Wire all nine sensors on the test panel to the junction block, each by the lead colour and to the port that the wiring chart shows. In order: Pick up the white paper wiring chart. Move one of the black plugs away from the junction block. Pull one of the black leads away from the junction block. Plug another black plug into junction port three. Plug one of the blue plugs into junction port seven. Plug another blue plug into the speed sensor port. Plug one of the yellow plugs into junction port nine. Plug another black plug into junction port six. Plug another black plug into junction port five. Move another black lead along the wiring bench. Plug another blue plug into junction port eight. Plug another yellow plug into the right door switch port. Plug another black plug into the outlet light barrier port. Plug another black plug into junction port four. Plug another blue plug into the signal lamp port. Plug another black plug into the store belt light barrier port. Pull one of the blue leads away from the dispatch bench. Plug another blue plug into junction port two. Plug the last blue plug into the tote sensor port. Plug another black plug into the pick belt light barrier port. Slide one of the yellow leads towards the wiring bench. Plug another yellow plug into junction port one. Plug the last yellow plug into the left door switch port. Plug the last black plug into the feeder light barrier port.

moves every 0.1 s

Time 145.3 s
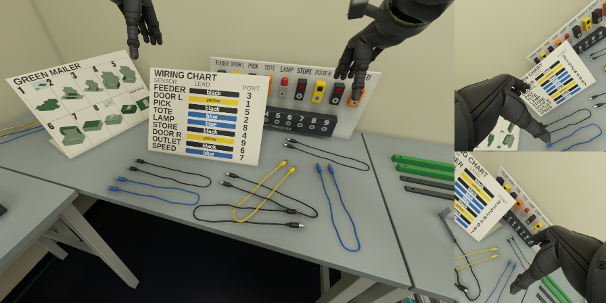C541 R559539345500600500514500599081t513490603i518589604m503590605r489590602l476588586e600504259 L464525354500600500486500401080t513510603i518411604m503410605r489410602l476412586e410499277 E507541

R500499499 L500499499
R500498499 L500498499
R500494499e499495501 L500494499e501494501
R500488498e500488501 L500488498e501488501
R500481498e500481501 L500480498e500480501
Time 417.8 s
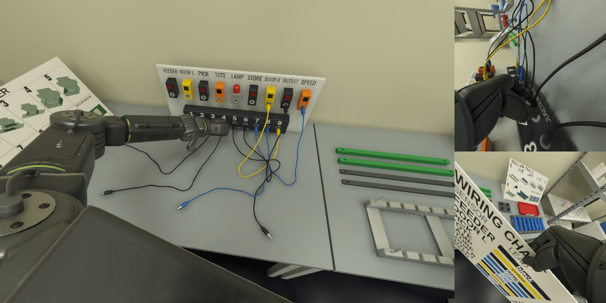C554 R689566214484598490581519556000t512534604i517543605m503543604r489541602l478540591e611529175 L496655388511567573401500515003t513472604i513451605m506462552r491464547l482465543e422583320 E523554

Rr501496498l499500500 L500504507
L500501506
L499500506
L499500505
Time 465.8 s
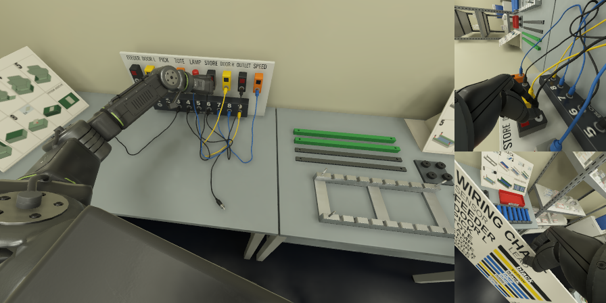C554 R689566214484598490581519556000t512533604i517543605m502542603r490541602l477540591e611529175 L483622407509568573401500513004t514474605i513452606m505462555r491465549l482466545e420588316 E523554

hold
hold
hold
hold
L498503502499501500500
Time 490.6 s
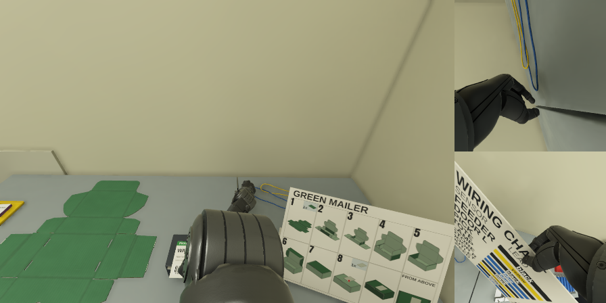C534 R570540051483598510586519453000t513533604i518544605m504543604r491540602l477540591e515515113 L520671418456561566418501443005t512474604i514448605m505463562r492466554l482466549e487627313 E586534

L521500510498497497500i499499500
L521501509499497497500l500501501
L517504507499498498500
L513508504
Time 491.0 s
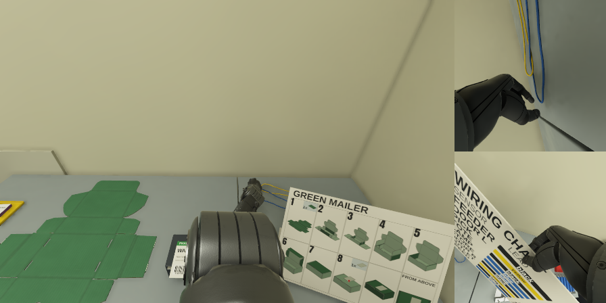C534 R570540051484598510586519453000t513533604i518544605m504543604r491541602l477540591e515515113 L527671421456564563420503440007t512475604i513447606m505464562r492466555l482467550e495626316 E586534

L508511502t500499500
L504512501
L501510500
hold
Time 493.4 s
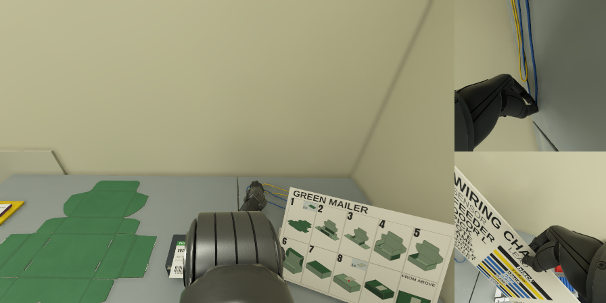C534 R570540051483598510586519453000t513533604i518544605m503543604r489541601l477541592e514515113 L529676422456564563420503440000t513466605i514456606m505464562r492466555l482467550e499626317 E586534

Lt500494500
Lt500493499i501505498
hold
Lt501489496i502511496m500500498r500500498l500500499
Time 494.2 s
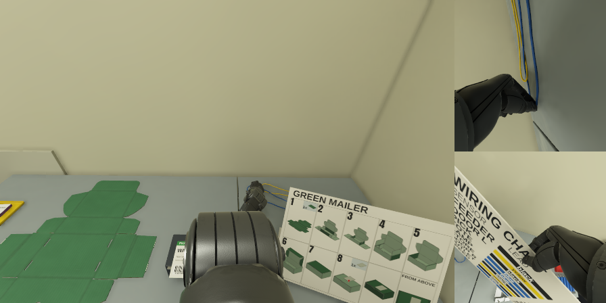C534 R570540051483598510586519453000t513534604i518544605m503543604r489541601l477541592e514515113 L529676422456564563420503440000t511463605i514457606m505463559r492466553l483467548e499626317 E586534

Lr500500498l500500498
Lm500500497r500500498l500500498
hold
Lt503495498i501506498m500501500r499500500l500499500
Lt502504500i499498500m500500502r499500503l500500503
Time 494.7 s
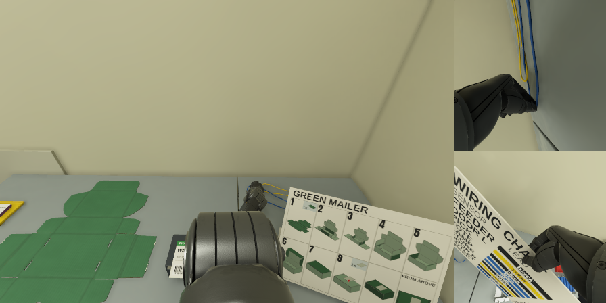C534 R570540051483598510586519453000t513534604i518544605m503543604r489541601l477541592e514515113 L529676421456564563420503440000t511463605i514457606m505463555r492466550l482467545e499626317 E586534

Ri498478487r501498499 Lt502510499i499491500m500501506r500500504
Lt502510499i498488500m500500505r500501503l500501502
Lt501507500i499489499m500500505r500500502l500500501
Lt500503500i499494499m500500502r500500502l500500501
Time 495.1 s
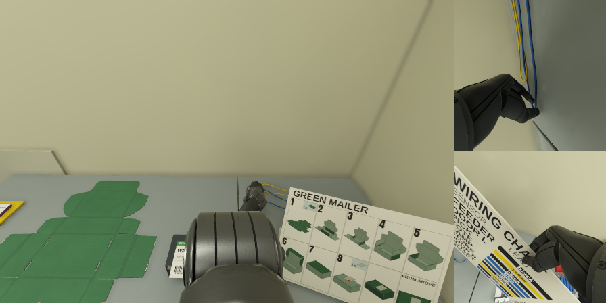C534 R570540051484598510586519453000t513534604i517543605m503543604r490542601l477541592e514515113 L529676421456564563420503440004t512473604i513447605m505464561r492467554l482468548e499626317 E586534

Lt501502500i500499500m500500501
Li500502500l500500501
hold
hold
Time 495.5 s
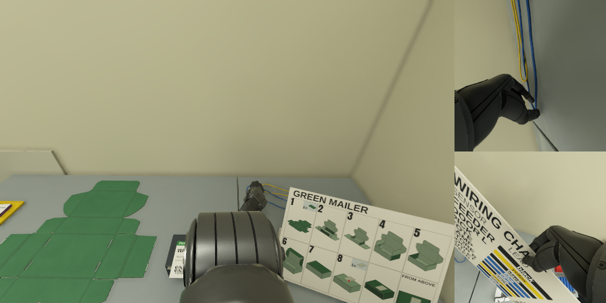C534 R570540051483598510586519453000t513534604i517543605m503543604r490542601l477541592e514515113 L529676421456564563420503440006t512474604i513447605m506464562r492466556l482467550e499626317 E586534

L499501500502500501500
L499502500504500502500
hold
L499502500502500502500
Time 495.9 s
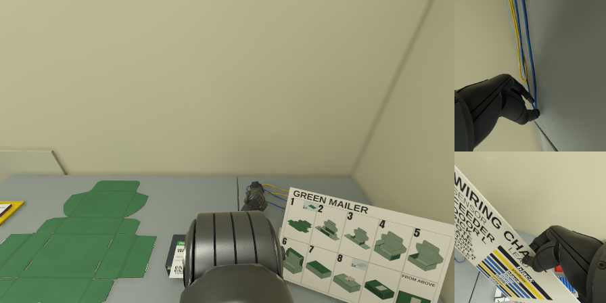C534 R570540051483598510586519453000t513534604i517543605m503543604r490542601l477541592e514515113 L529676421455561565420503441006t512474604i513448605m506464562r492466556l482467550e501627316 E586534

Lt501500501
hold
Lt502500501
hold
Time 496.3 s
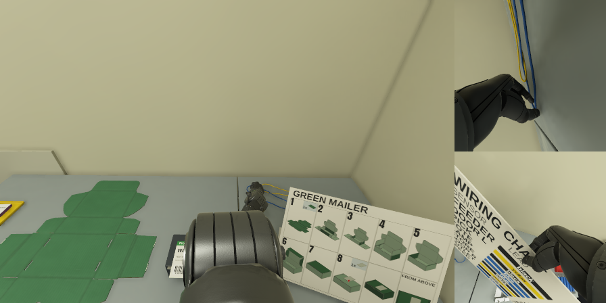C534 R570540051483598510586519453000t513534604i517543605m503543604r490542601l477541592e514515113 L529676421454560565420503440005t512473605i513448605m506464562r492466556l482467550e501627315 E586534

Ri498478487r500499500
hold
hold
L499503501t503501500
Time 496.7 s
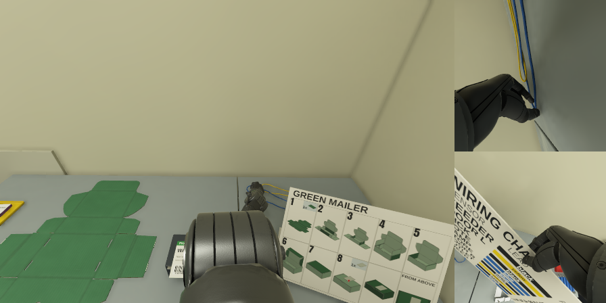C534 R570540051483598510586519453000t513533604i518543605m503543604r489542602l476541592e514515113 L529676421454560565420503440005t512473605i513448605m506464562r492466556l482467550e501627315 E586534

Rt501529484r501497499l501499499
hold
Lt504501500
hold
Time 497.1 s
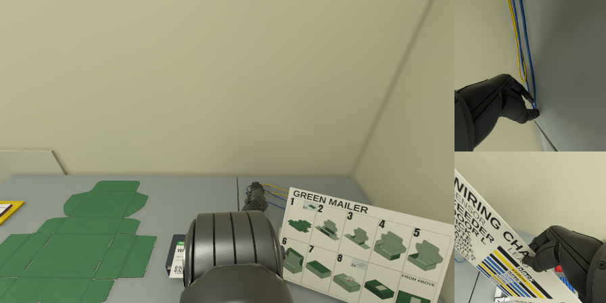C534 R570540051483598510586519453000t513533604i518543605m503543604r490542602l477541591e515515113 L529676421454560565420503440005t511474604i513448605m506464562r492466556l482467550e502627315 E586534

Lt504501500i500500501
hold
hold
Lt505501500
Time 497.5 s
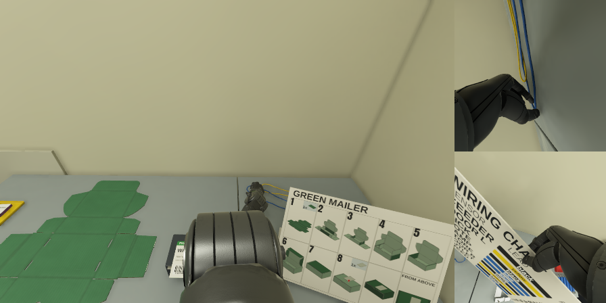C534 R570540051483598510586519453000t513533604i518543605m503543604r490542602l477541591e515515113 L529676421454560565420503441005t512474604i513448606m506464562r492466556l482467550e502627316 E586534

hold
hold
Lt502496501i501507500
Lt501496501
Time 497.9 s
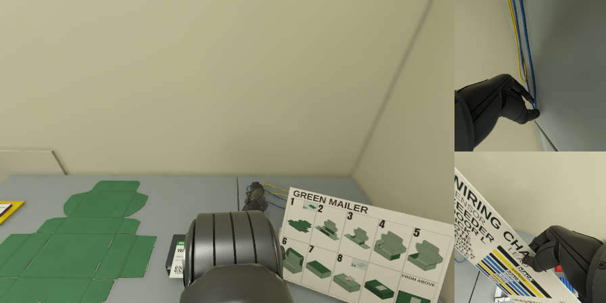C534 R570540051483598510586519453000t513533604i518543605m503543604r490542602l477541591e515515113 L529676421454560565420503441004t512473605i513449607m506464562r492466556l482467550e502627316 E586534

Lt501495500i501508499
Lt501493499i501509498
Lt501493500i502509498
L498504501
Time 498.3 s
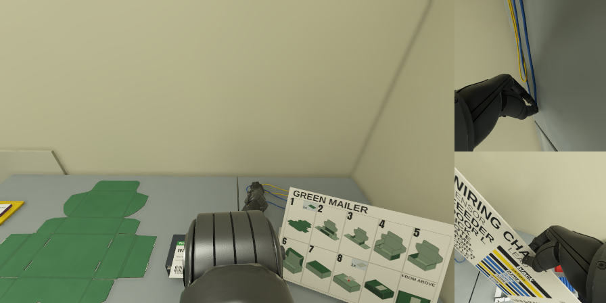C534 R570540051483598510586519453000t513533604i518543605m503543604r490542602l477541591e514515113 L529676421454560565420503441000t512467605i514454606m505464562r492466556l482467550e502627315 E586534

Lt500495500i501508498
Lt500493499
Lt501494498
Lt501492497i502511497m500500498r500500498l501499498
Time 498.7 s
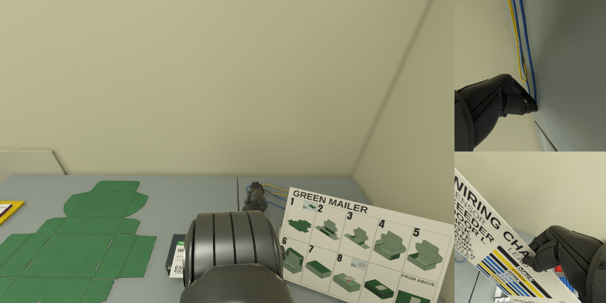C534 R570540052483598510586519453000t513533604i518543605m503543604r490542602l477541591e514515113 L529676422454560565420503441000t512464605i513454606m505464562r492466556l482467550e502627316 E586534

Lm500500497
Lr500500497
Lm500500497l500500498
Lm500500497r500500498
Lr500500498l500500498
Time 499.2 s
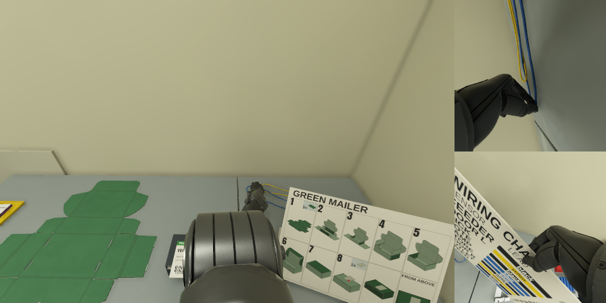C534 R570540052483598510586519453000t513533604i518543605m503543604r490542602l477541591e514515113 L529676422454560565420503441000t512465605i514456606m506464558r492466552l482467547e502627316 E586534

Lm500500498
L498503501m500499498r500499498l500499499
L498502501
L498500501
L498499501
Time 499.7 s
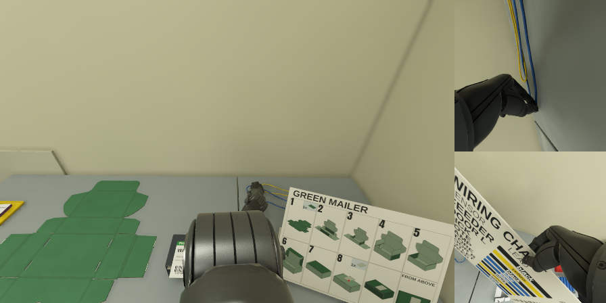C534 R570540051483598510586519453000t513533604i518543605m503543604r490542602l477541591e514515113 L529676421454560565420503440000t512466605i514456606m506463555r492465550l482466545e501627315 E586534

L498497501
L499494501
L499492501t500492497i501508497
Lt500493498i501507498m500500501
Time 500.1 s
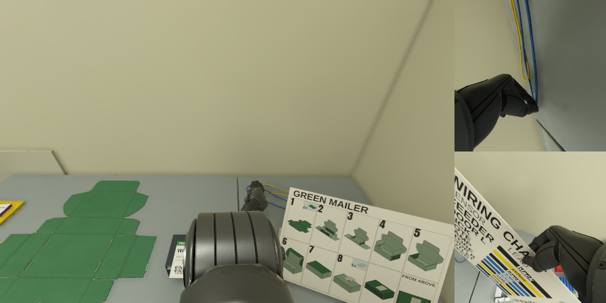C534 R570540051483598510586519453000t513533604i518543605m503543604r490542602l477541591e515515113 L529674421454560565420503440000t513466605i514457605m506463555r492465550l482466545e500627315 E586534

hold
Rt502529484m501494497l501499500 Li501506498r500500501l500501501
hold
Lm500501501
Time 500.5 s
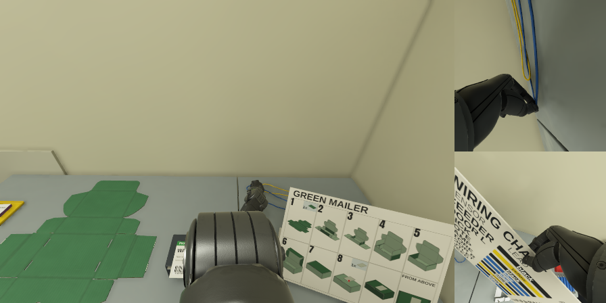C534 R570540051483598510586519453000t513533604i518543605m504543604r490542602l477541591e514515113 L529674421454560565420503440000t513465605i514456606m505463556r492466551l482466546e500627315 E586534

hold
L498500500
L491498500
L482497499
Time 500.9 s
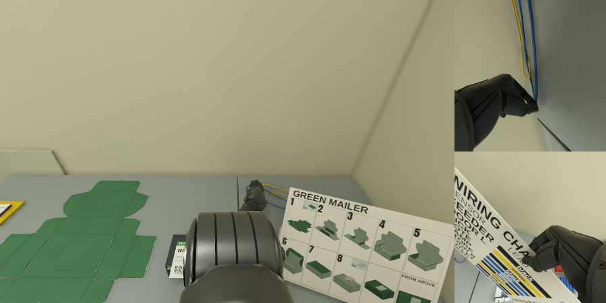C534 R570540051483598510586519453000t513533604i518543605m504543604r490542602l477541591e514515113 L527673421454560565420503440000t513465605i514456606m506464557r492466551l482467546e499627315 E586534

L475496499500500501500
L471495499
L470495499500500501500
L469495499500500501500
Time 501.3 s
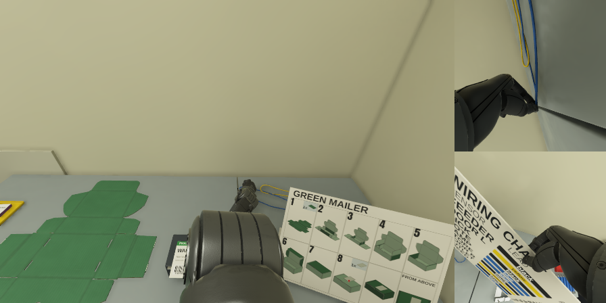C534 R570540051483598510586519453000t513533604i518543605m504543604r490542602l477541591e515515113 L520672421453560565420502441000t513465605i514456606m506464557r492466551l482467546e491627314 E586534

L469495499
L469494499500500501500
L470493499500500501500
L471491498500500502500
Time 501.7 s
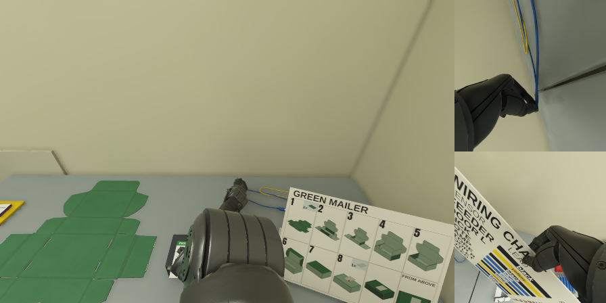C534 R570540051483598510586519453000t513533604i518543605m504543604r490542602l477541591e515515113 L508669420453559565420501441000t513465605i514456606m506464557r492466551l482467546e482625313 E586534

L471488498501500502500
L471486498
L472484497502500502500
L473482497502500502500
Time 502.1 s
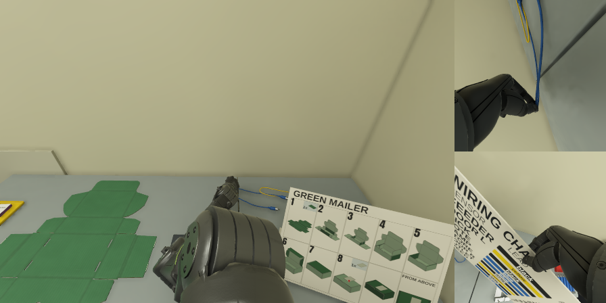C534 R570540051484598510586519453000t513533604i518543605m504543604r490542602l477541591e515515113 L500665419452558566419500441000t513465605i514456606m506464557r492466551l482467546e473623311 E586534

L475479497503500502500
L477478497503500502500
Rt503530483m500495497r500498499 L481477495503500502500
L486475494503501502500
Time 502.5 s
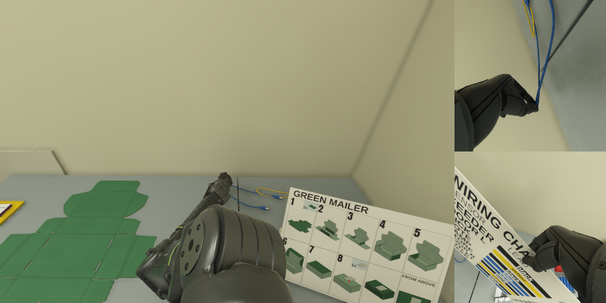C534 R570540051484598510586519453000t513533604i518543605m504543604r490542602l477541591e515515113 L492657418451554568419500441000t513465605i514456606m506464557r492466551l482467546e465620309 E586534

L492474494503501502500
L497475493503502503500
L501476493503502502500
L504476492503502502500
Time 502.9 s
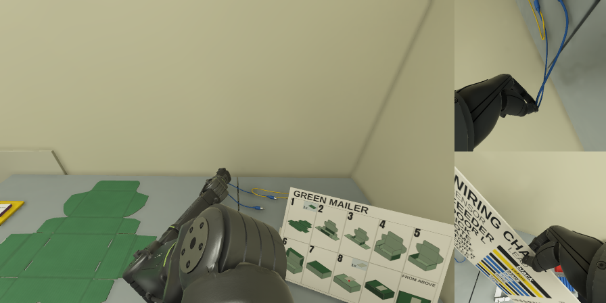C534 R570540051484598510586519453000t513533604i518543605m505543604r490542602l477541591e515515113 L491647415451550571418501443000t513465605i514456606m506464557r492466551l482467546e459618306 E586534

L505477493502502502500
L505479494502502502500
L503486496
hold
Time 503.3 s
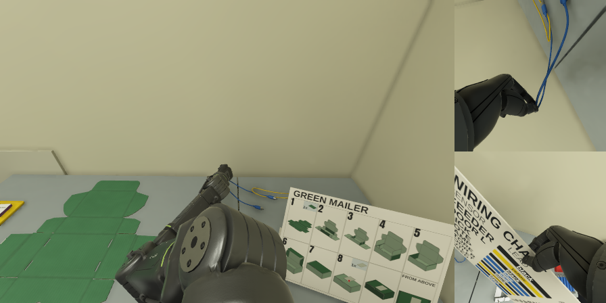C534 R570540051484598510586519453000t513533604i518543605m505543604r490542602l477541591e515515113 L492641413451547573417500445000t513465605i514456606m506464557r492466551l482467546e457616305 E586534

hold
hold
hold
hold
hold
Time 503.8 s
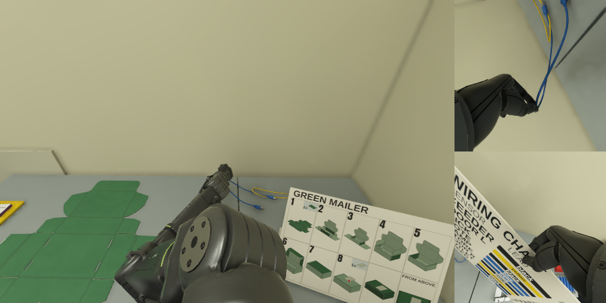C534 R570540051484598510586519453000t513533604i518543605m505543604r490542602l477541591e515515113 L492640412451547573417500445000t513465605i514456606m506464557r492466551l482467546e456616305 E586534

L500501501
hold
hold
hold
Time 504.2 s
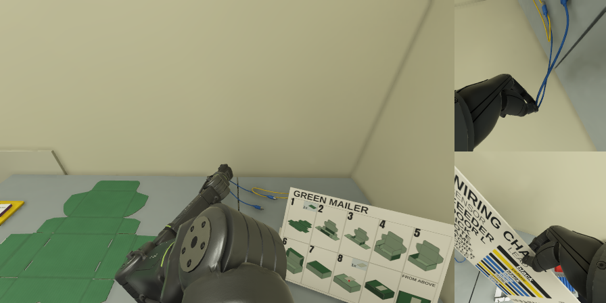C534 R570540051484598510586519453000t513533604i518543605m505543604r490542602l477541591e515515113 L492641412451547573417500445000t513465605i514456606m506464557r492466551l482467546e457616305 E586534

B499498499
B495489495
B489476488
B483463481
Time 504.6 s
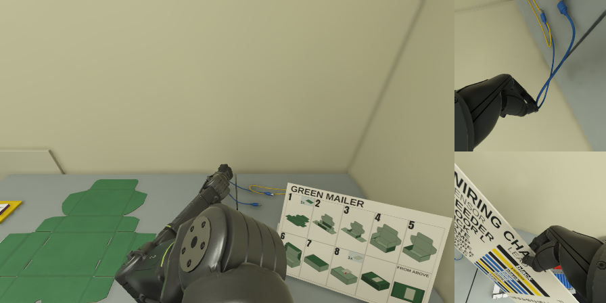C535 R570539051483598509586519453000t513533604i518543605m505543604r490542602l477541592e515515112 L492642411451548573417500445000t513465605i514456606m506464557r492466551l482467546e455616303 E586534

B478454476
B475448473
B475446473
B477449475
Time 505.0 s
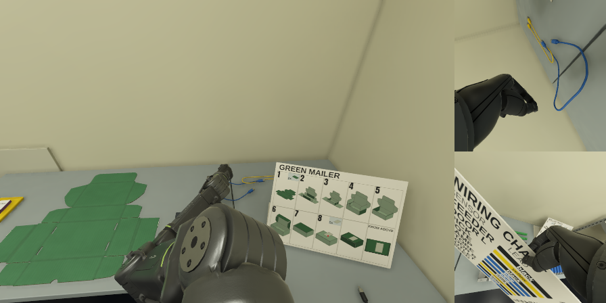C534 R570541052484598510586519453000t513533604i518543605m505543604r490542602l477541591e517515117 L492640413451547574417501445000t512464605i514458605m506464557r492466551l482467546e457616309 E586534

B480457478
L501504506t501494498 B485468483
B491481490
Lt502495498i501505498m500500501r500500501l501500501
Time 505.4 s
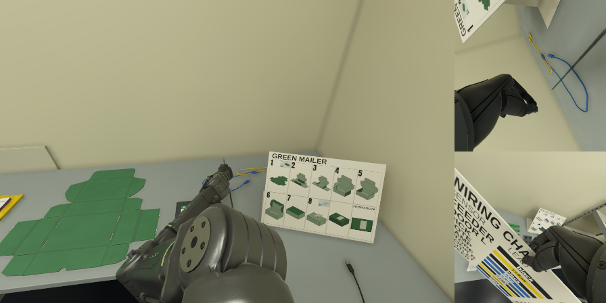C534 R570540052484598510586519453000t513533604i518543605m505543604r490542602l477540591e515515116 L493640414451547574417501445000t512465605i514457605m506464557r492466551l482467546e458616308 E586534

Lt502494498
Lt502492498i501507498
Lt501493498i500506498
Lt501494498i501506498r500500499l500500499
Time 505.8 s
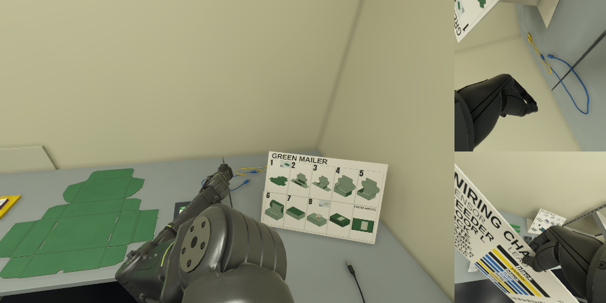C534 R570540051483598510586519453000t513533604i518543605m505543604r490542602l477541591e514515112 L492641412451547573417500445000t512465605i514457606m506464558r492466552l483467547e456616304 E586534

Lt501496499i501504499r499500500l499500500
Lt501496498m500500501l500500501
Lr500500501l500500501
hold
